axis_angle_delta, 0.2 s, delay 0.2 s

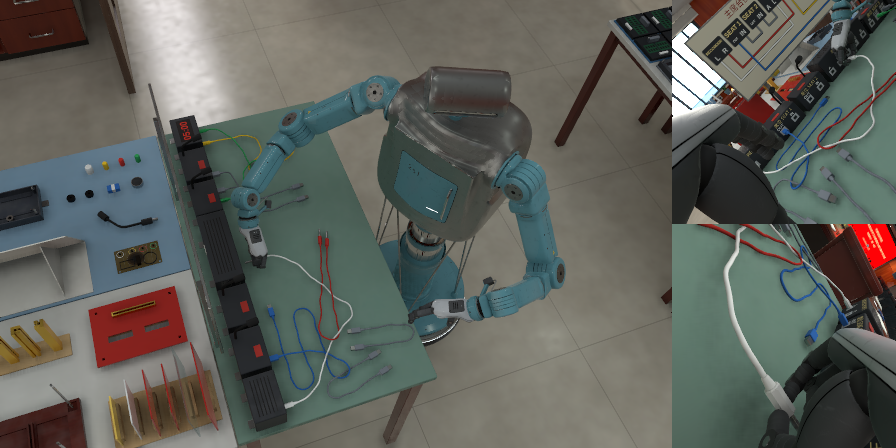R 555 -307 20, 23 -5 -97, 39 92 5, 2, tips 18 34 106, 19 57 107, 7 45 63. L 422 254 183, 19 -23 -96, -61 73 -29, 96, tips 15 12 123, 21 -106 124, 4 -106 125. Base. Camera 1196 472 1795, -44 -32 -84, -65 76 4

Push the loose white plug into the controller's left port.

right position: 0.8 -0.5 -0.1; rotation: -0.33 0.81 -0.49 0.2; gripper: 0.0; thumb: 0.0 0.6 -0.3; index: 0.1 -0.6 -0.3; middle: 0.0 0.0 0.0
left position: 0.0 0.0 0.0
base: 0.0 0.0 0.0
